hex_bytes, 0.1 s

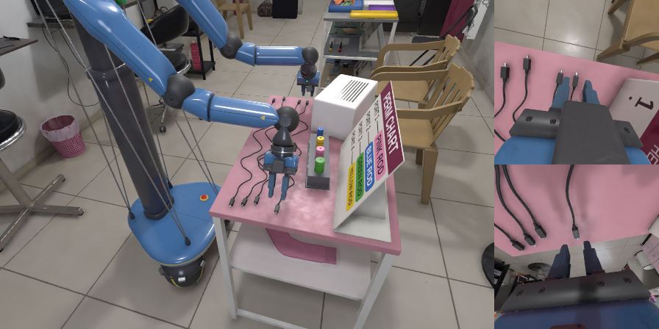R 59 635 624, -13 91 -40, 95 0 -30, 28. L 254 634 1284, 12 91 41, 96 0 -28, 28. Base. Camera 1478, -3 64 77, 100 5 0

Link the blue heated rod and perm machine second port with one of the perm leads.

81780182B800800800B3A7EB80182D800800800B3A800800800
